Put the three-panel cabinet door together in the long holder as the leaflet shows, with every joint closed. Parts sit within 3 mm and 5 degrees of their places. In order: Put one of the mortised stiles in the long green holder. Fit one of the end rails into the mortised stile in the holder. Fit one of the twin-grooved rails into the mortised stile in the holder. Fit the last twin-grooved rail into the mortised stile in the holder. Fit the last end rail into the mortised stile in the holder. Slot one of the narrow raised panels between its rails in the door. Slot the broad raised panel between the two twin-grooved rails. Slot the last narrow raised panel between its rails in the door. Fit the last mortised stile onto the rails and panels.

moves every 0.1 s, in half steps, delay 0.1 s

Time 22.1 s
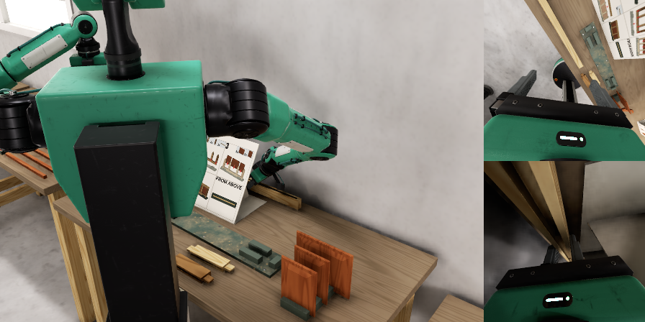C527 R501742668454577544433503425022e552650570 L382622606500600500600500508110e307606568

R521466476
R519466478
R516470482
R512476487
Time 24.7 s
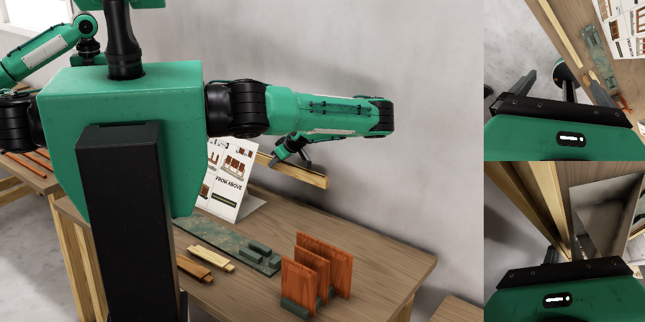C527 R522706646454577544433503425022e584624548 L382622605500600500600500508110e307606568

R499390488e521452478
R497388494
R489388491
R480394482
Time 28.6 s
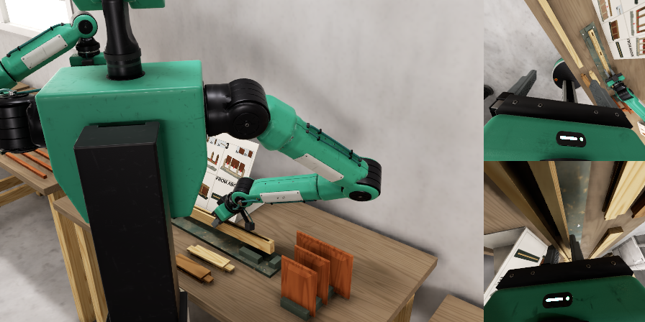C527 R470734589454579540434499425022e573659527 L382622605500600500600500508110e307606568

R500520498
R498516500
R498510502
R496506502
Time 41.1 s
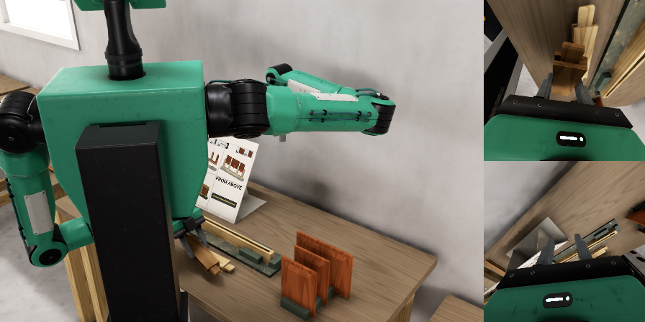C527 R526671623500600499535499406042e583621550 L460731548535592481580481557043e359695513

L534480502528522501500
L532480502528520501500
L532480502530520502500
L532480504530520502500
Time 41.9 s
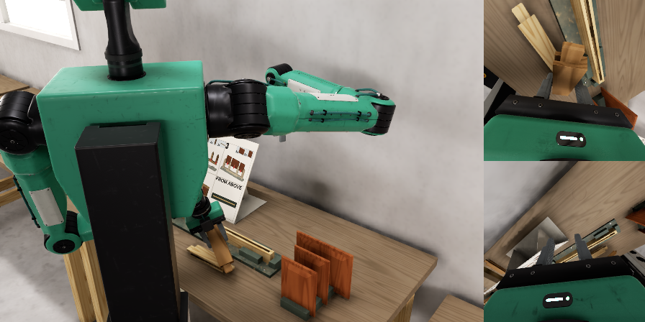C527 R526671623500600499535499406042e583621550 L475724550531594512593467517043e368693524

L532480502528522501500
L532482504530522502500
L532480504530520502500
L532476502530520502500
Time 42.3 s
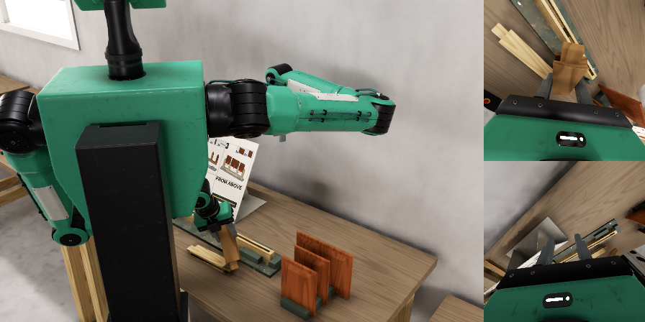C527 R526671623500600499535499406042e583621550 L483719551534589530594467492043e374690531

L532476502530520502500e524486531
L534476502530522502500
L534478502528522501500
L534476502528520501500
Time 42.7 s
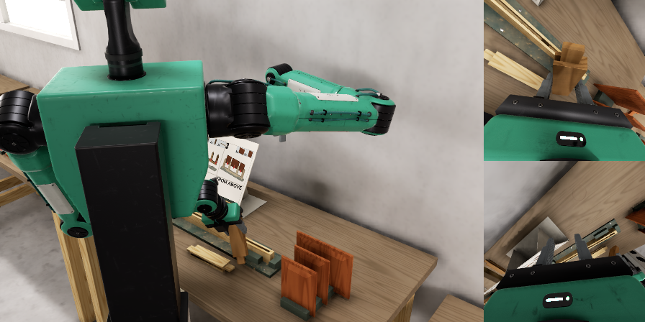C527 R526671623500600499535499406042e583621550 L491715552538582543591473470043e379688537

L534476502530520502500
L538474501530522502500e528482532
L538474501530522502500e530478534
L540474503530520502500
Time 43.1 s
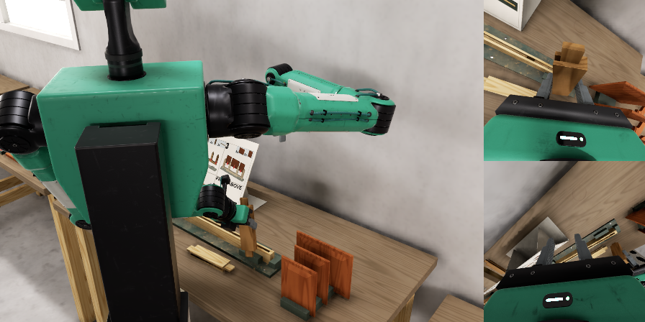C527 R526671623500600499535499406042e583621550 L499710553545571554586483451043e385684543

L542476501530520502500
L544476499528522501500
L545482497526520503500
L534498498520514502500e530482518
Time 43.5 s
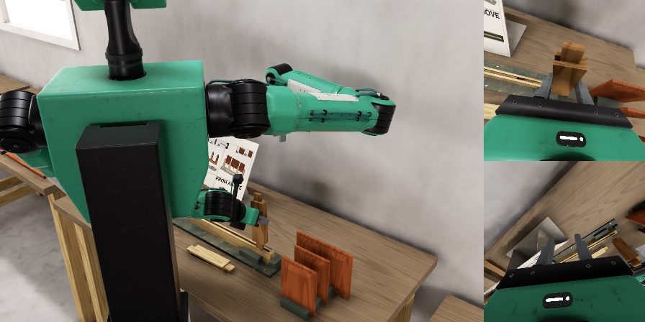C527 R526671623500600499535499406042e583621550 L508706553552561560578495438043e390681546

L523514497510508499500e522482521
L508512497504504498500e512486516
hold
L498498498
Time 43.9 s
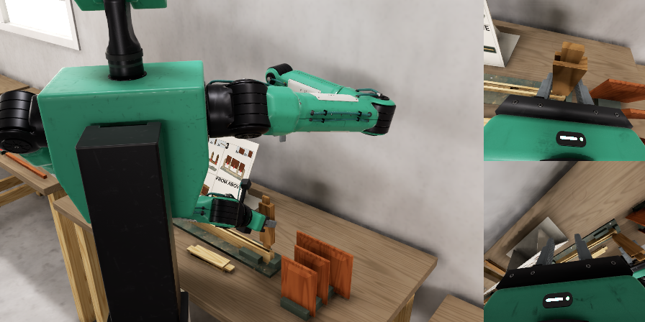C527 R526671623500600499535499406042e583621550 L512708553555557561575500434043e394678550

hold
L498498498
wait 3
L496500498
L496504498
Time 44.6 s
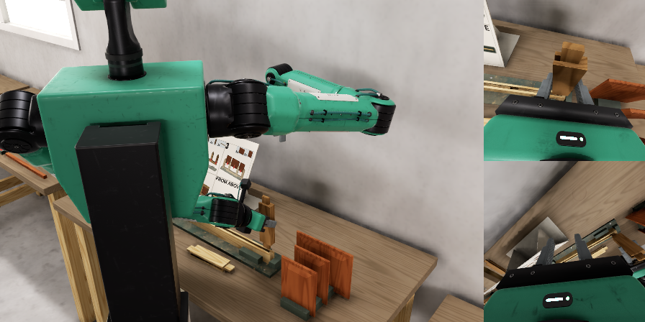C527 R526671623500600499535499406042e583621550 L512708553555557561575500433043e394678550

L496508498502500502500
L496508498
L498508498500500500500
L498510498
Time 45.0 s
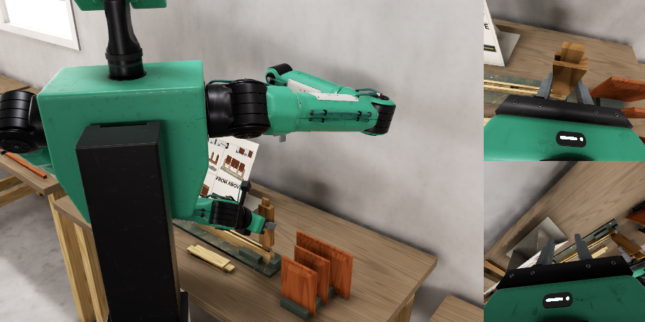C527 R526671623500600499535499406042e583621550 L512710553554557562575501433043e394678549

L496510500
L498510498
L498510498
L498508498
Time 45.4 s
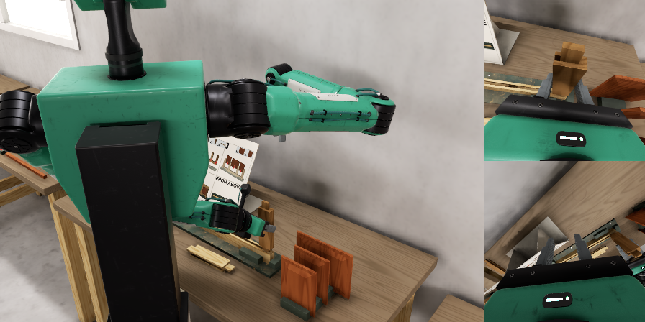C527 R526671623500600499535499406042e583621550 L512713553554557561575501434043e394679548

L498508498
L498508498
L496508498
L496508498
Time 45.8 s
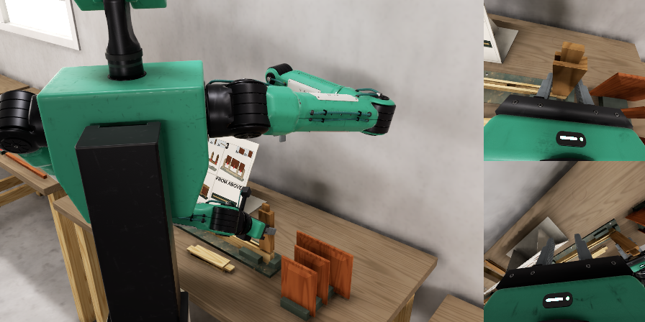C527 R526671623500600499535499406042e583621550 L512715553554557561575501433043e394679548

L498508498e502498504
L498508500
L498506500
hold
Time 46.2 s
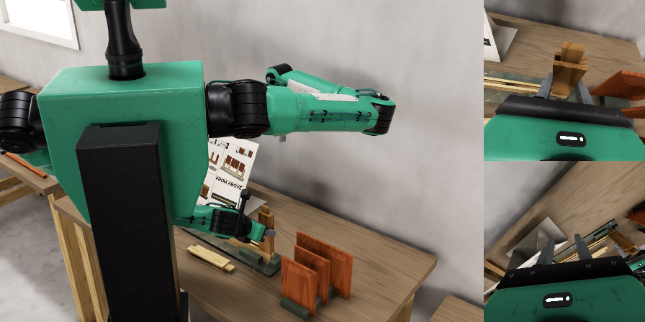C527 R526671623500600499535499406042e583621550 L512716553554557561575501433043e394679548

hold
L498498498
hold
hold
L498498498
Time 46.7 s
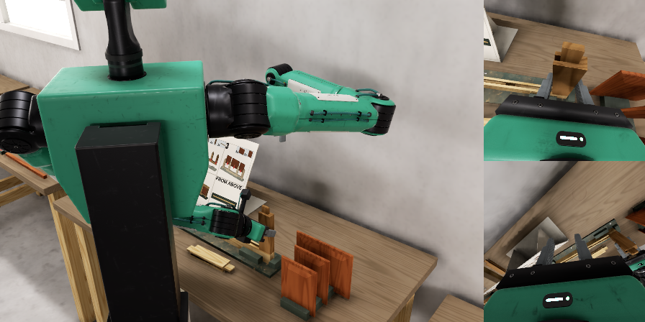C527 R526671623500600499535499406042e583621550 L512716553554557561575501433043e394680548

L498498498500500500516
hold
hold
hold
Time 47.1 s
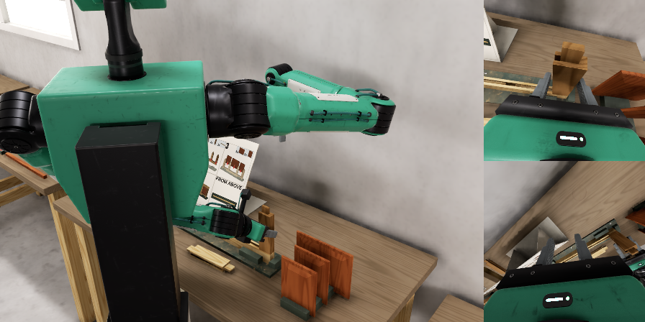C527 R526671623500600499535499406042e583621550 L512716553554557561575501433059e394679548

hold
L491482491
L480460482500502500500
L466460480499510510500e481486526
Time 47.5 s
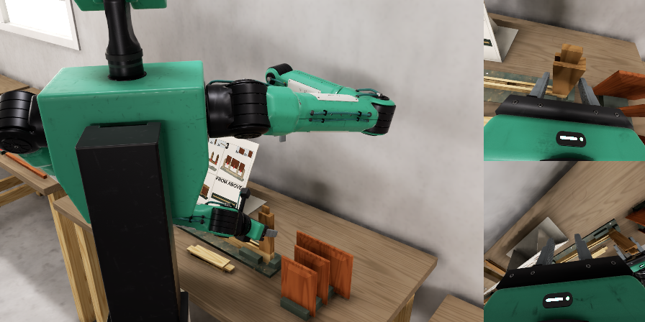C527 R526671623500600499535499406042e583621550 L510712551555558561574501433059e392680548

L457474485500520520503e475474541
L459490493499524526500e474470547
L460502501497524528495e478468548
L465508504497526528500
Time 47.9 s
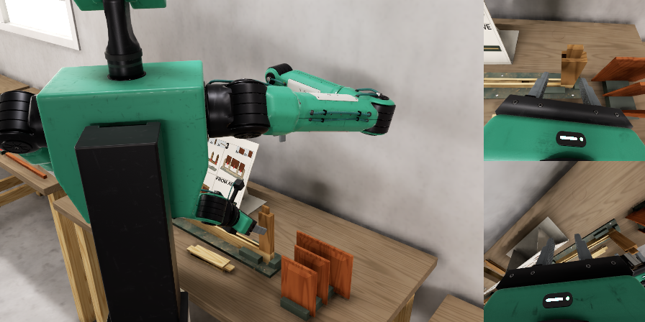C527 R526671623500600499535499406042e583622550 L501710550553568551561512422057e387674558

L467512504497526526500
L468514502497526526500
L468512502497526528500
L469512504497526528500
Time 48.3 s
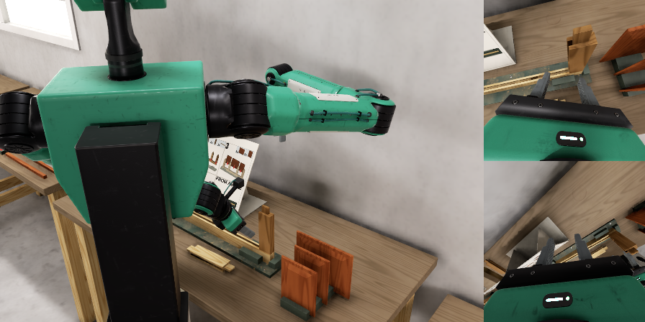C527 R526671623500600499535499406042e583621550 L495712551547579540541520411057e384666566

L469512506497526526500e499456538
L469512506497526526500
L469512504497526528500
L467514504497526528500
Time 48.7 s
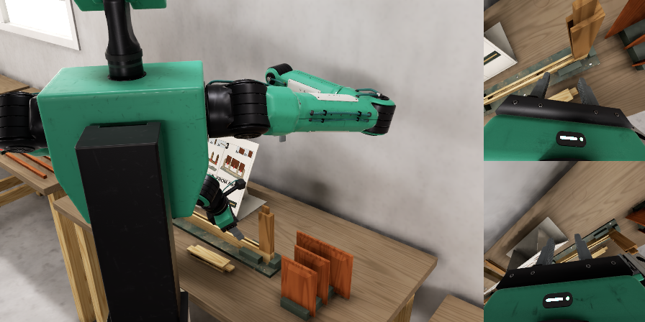C527 R526671623500600499535499406042e583621550 L488715553537588530519524405057e383658574

L467512504499526528500
L469512506499526526500
L469510506497526526500
L467512506497526528500
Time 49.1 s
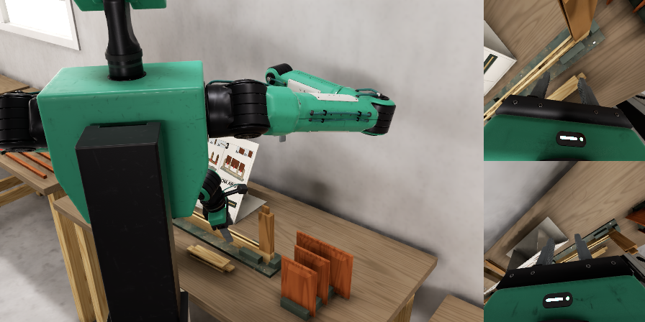C527 R526671623500600499535499406042e583621550 L482718555524594522495524403057e385650578

L465514506497526528500
L467514504497524526500
L467512506497524526500
L465514506497526528500e521470513
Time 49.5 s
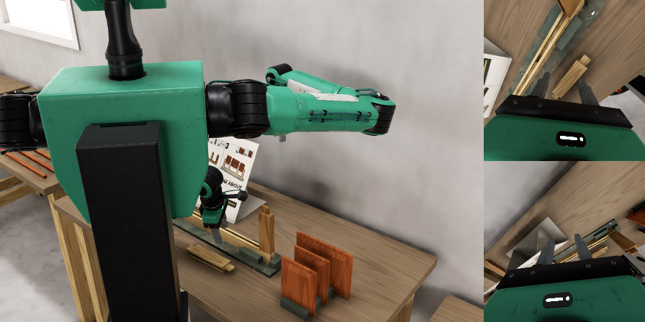C527 R526671623500600499535499406042e583621550 L476721556511598518475520405057e387645581

L465514506499526528500
L465514506499526526500
L465514508497526526500e512494499
L465518510497524526500e505516491
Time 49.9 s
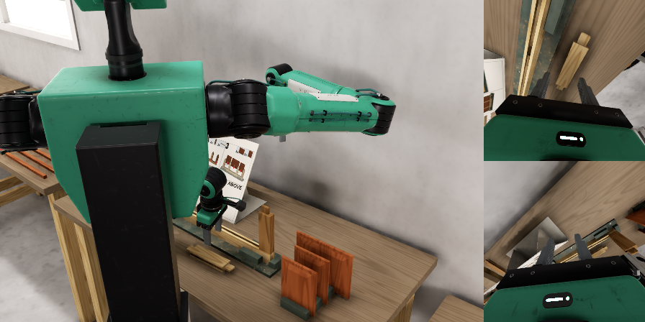C527 R526671623500600499535499406042e583621550 L469725558494599516453511412057e391640583

L465522506497524526500e502530484
L473528503498518520500e496538481
L484530502501510510500e498532484
L492520501
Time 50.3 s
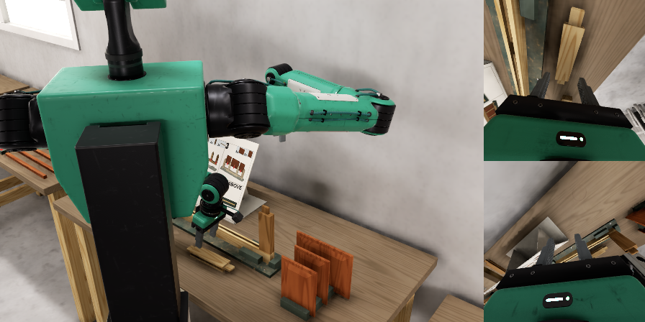C527 R526671623500600499535499406042e583621550 L462731560480597516439500421057e391647579

hold
L498500498500500500500
hold
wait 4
L500522500
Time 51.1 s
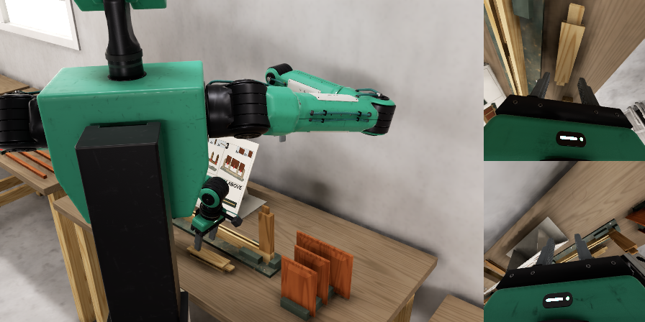C527 R526671623500600499535499406042e583621550 L462732560480597516439500421057e391647579

L500544500
L500550500e499538476
L502544500e493544471
L498540500e495536475
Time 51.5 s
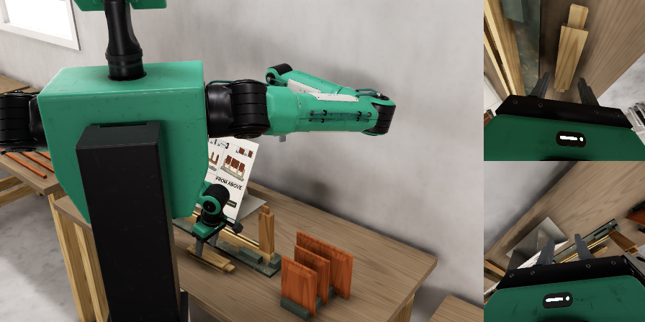C527 R526671623500600499535499406042e583621550 L463740560479597516439500421057e391652576

L496532500
L498516498
L500504498
hold
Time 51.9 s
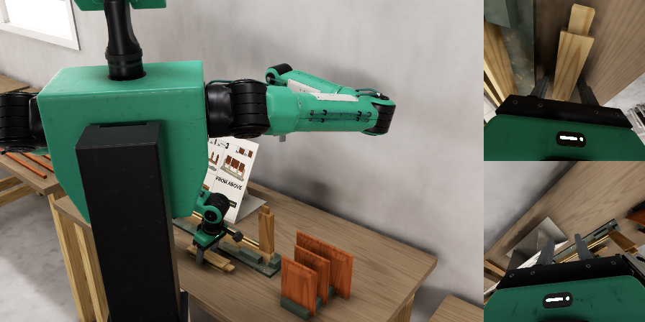C527 R526671623500600499535499406042e583621550 L463747560480597516439500421057e391657572

hold
L496498498500500500460
L498498498500500500460
L498498498500500500460
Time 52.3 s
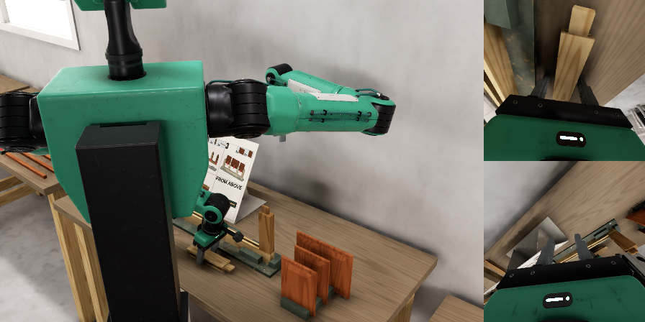C527 R526671623500600499535499406042e583621550 L463747560479597516439500421047e391657572

L498498498500500500490
L498498498500500500490
L498498498500500500490
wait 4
L500472498500498496500
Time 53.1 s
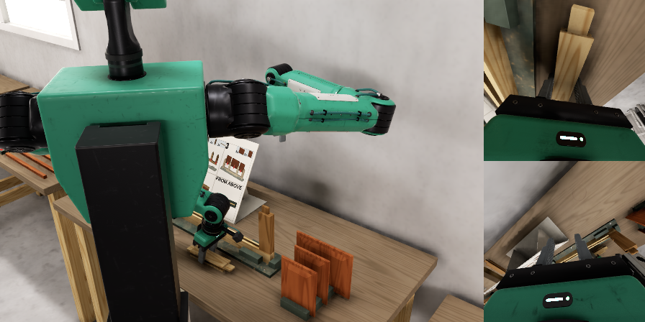C527 R526671623500600499535499406042e583621550 L462747560479597516439500421039e391657572

L502448498501494490500
L502450498502488482500
L504464498503482474500
L508470501504478468500
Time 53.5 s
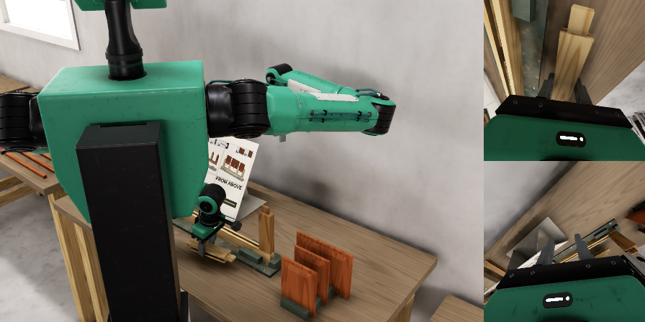C527 R526671623500600499535499406042e583621550 L463737560490598516446508416039e383655575

L512474503504478468500
L512476503504480468500
L512478503504480468500
L512478503502480468500
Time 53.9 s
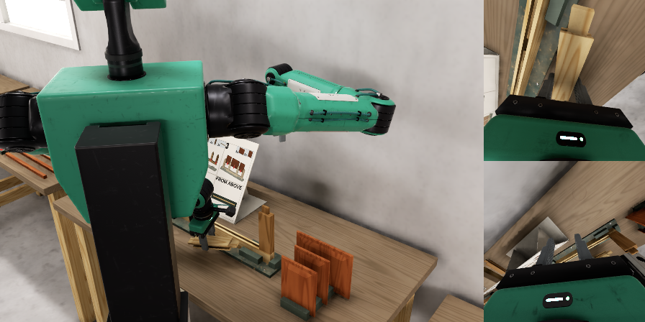C527 R526671623500600499535499406042e583621550 L466732562511598518464521409039e372658574

L513478506502478468500
L513480506504478468500
L513480506504480470500
L513480506504480470500e464520480
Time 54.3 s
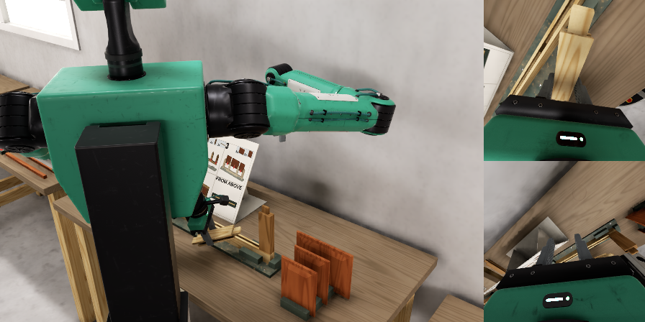C527 R526671623500600499535499406042e583621550 L469728563530593523485529405039e363662570

L515480508504478468500e467522476
L513482508504478468500
L513480508504480468500
L513480510504480468500
